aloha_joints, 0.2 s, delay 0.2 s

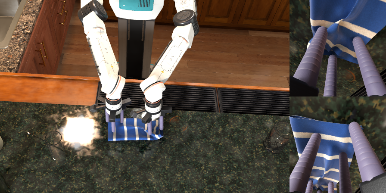R joints 103 -5 38 28 115 88 26, 836 -63 16, 11 0 -99, -50 -87 -6, 56. L joints 98 5 67 34 -49 -93 -4, 849 116 17, 18 9 -98, -85 -50 -20, 52. Torso joints 768. Camera 1596 33 1218, -61 2 -79, -3 100 5
[1.711, 0.081, 1.164, 0.598, -0.851, -1.619, -0.064, 0.45, 1.792, -0.086, 0.669, 0.485, 2.006, 1.534, 0.461, 0.49, 0.768]

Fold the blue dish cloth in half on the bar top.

[1.714, 0.091, 1.161, 0.613, -0.855, -1.614, -0.062, 0.45, 1.790, -0.086, 0.668, 0.485, 2.005, 1.531, 0.463, 0.49, 0.768]
